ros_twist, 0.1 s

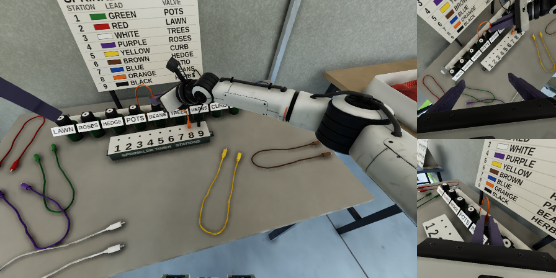R 647 191 127, 49 72 -49, 83 -56 0, 12. L 426 368 279, 31 -15 -94, -43 -90 0, 128. Base. Head 0 50. Camera 146 0 499, 65 0 -76, 0 -100 0

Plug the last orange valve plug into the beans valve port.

right_twist: {linear: {x: 0.004, y: 0.000, z: -0.017}, angular: {x: 0.04, y: -0.02, z: 0.01}}
right_gripper: {position: 0.000}
left_twist: {linear: {x: 0.000, y: 0.000, z: 0.000}, angular: {x: 0.00, y: 0.00, z: 0.00}}
left_gripper: {position: 0.128}
cmd_vel: {linear: {x: 0.000, y: 0.000}, angular: {z: 0.00}}
head: {pan: 0.00, tilt: 0.00}
